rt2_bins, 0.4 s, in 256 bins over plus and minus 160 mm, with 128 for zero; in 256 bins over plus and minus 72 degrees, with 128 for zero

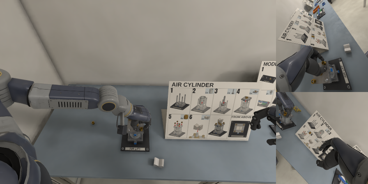R 402 -293 290, 0 0 -100, 87 50 0, 34, tips 15 22 125, 23 71 125, 6 71 125, -10 41 66, -21 39 60. L 414 88 129, 0 1 -100, -48 88 1, 9, tips 16 -30 124, 17 -64 126, 6 -45 63, -10 -41 56, -22 -42 51. Base. Head 15 45. Camera 111 21 667, 68 18 -71, 26 -97 0

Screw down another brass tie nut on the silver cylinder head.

0 128 128 128 128 128 128 164 128 128 128 128 128 128 128 128 128 128 128 128 128 128 128 127 128 128 128 128 179 228 127 129 128 127 127 128 128 129 133 128 129 133 128 129 132 128 128 128 128 128
